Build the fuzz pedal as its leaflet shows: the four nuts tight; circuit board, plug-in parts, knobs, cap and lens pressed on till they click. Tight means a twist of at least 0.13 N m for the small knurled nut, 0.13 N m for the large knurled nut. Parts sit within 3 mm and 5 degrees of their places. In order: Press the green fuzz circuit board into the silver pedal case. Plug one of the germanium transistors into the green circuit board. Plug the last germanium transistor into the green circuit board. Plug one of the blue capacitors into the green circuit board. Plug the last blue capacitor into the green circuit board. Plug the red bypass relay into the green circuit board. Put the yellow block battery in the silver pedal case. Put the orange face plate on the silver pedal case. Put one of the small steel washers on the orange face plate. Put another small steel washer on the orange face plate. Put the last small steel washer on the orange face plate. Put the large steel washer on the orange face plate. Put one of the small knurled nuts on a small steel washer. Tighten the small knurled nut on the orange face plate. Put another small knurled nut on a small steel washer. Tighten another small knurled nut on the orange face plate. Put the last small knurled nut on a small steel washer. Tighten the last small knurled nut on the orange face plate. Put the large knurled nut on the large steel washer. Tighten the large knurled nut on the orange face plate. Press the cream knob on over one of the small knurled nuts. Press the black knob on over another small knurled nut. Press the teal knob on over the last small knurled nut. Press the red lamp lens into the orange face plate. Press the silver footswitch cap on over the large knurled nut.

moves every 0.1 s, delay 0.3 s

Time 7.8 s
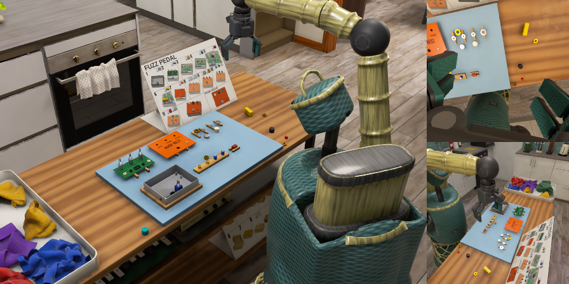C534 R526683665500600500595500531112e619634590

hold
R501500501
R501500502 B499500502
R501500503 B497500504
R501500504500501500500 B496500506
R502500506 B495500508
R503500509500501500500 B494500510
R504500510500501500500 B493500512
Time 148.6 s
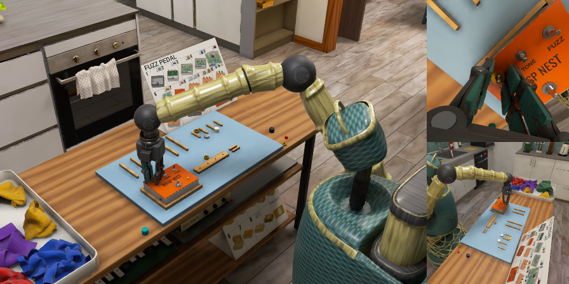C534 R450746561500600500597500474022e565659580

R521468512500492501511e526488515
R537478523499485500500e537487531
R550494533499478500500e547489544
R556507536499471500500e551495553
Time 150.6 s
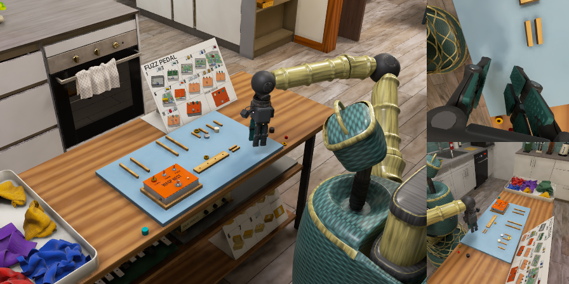C534 R548748624496600494461504592033e670698658

R531505519500487500500
R522506513500491500500
R513508508500495500500
R505507503
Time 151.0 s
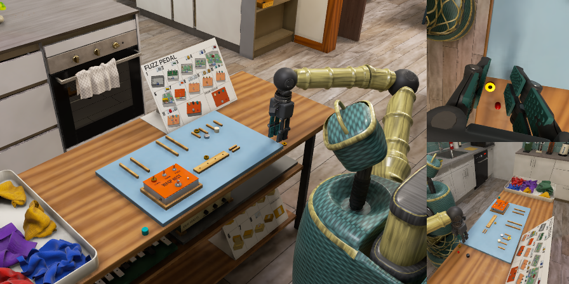C534 R567751636496600492433503575033e688712659

R501504501
hold
hold
R499501500500499499493
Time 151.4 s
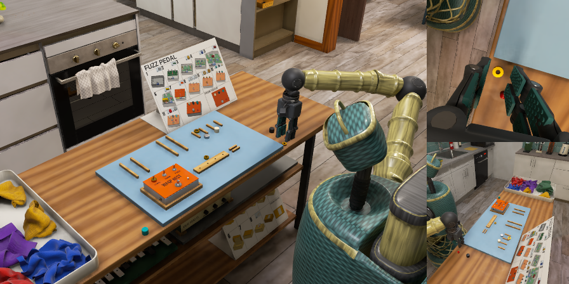C534 R572754639495600492429502570033e692716659

R500509500
R500517500500500500500
R500518500
R500513500
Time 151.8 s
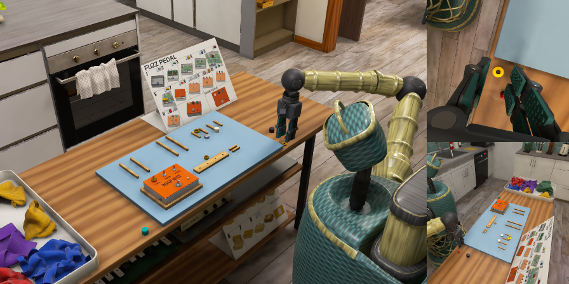C534 R572755639496600492428503570033e692715659

R499506499
hold
hold
R500501499500500500474
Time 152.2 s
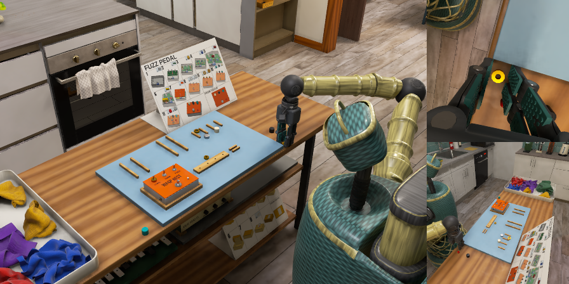C534 R572761639496600492428503570026e692718659

hold
hold
R500501500
hold
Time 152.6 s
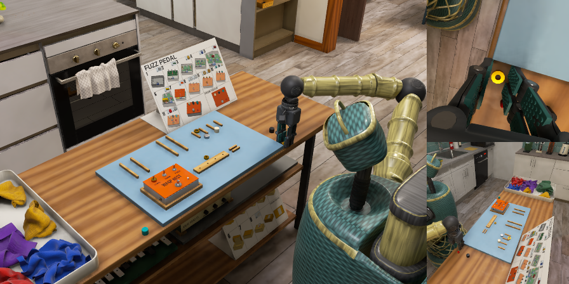C534 R572762639496600493428502570015e692718659

hold
R499489500e498500501
R498476499500499500500
R490465494501495500500
R480463487501489500500
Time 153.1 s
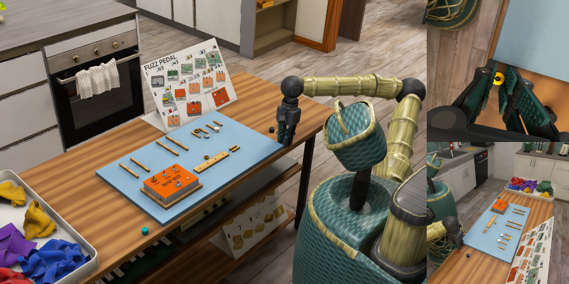C534 R572760639496600492428503570015e692718659

R463473479502480501500
R451487472502470501500e445473507
R444495468502462502500e436478508
R443496467502458503500e434483506
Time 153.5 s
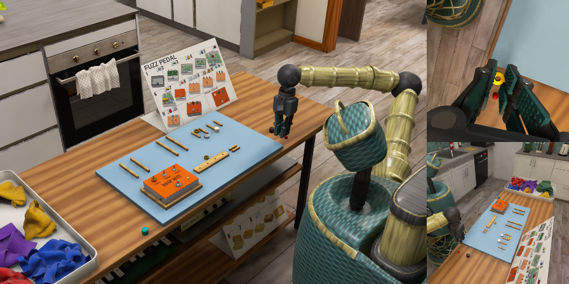C534 R566747636496600493421501561015e687711659

R444495467502454503500e433487504
R443494466502451503500e432492503
R444494466502450503500e432496501
R445494467501449503500e432500498
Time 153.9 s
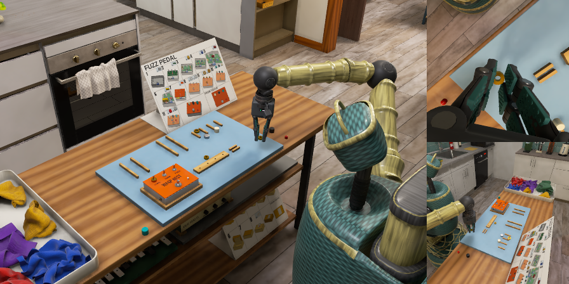C534 R540744620498600495400498499015e654699662

R445495468501448502500e432502495
R445495468502449502500e432505492
R444494467502450502500e431507488
R443495467501451502500e431508484
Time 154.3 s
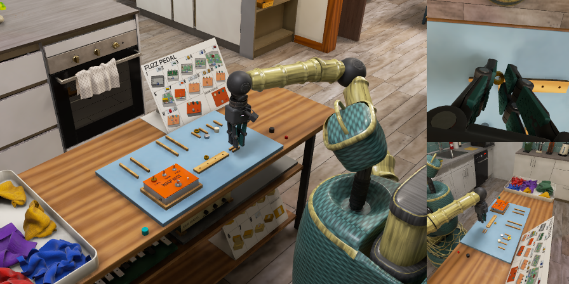C534 R516741606499600496428497431015e624698660

R444496469501455501500e435508481
R448497470501460501500e440508479
R454498473502468501500e449507478
R460498476502475501500e457505478
